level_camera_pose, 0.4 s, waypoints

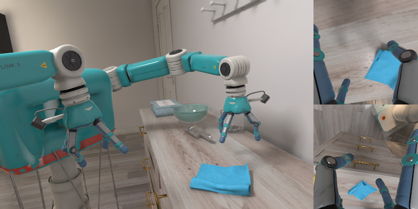R -165 196 459, 14 99 5, 41 -11 91, 64, tips 0 -39 123, 95 0 110, 0 39 123, -90 0 114. L 245 251 642, 5 100 -1, 66 -4 -75, 104, tips 0 60 124, 96 0 108, 0 -58 124, -96 0 108. Camera 1215, -2 20 98, 100 9 0
R459549365514599505541489591064t500500500i500500500m500500500r500500500 L561563411505600499566496425104t500500500i500500500m500500500r500500500

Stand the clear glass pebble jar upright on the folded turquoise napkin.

R459549365514599505541490591065i502500498m500501500r496500496 L566551435506600501528500404126t500513499i499500501m500486499r501500500
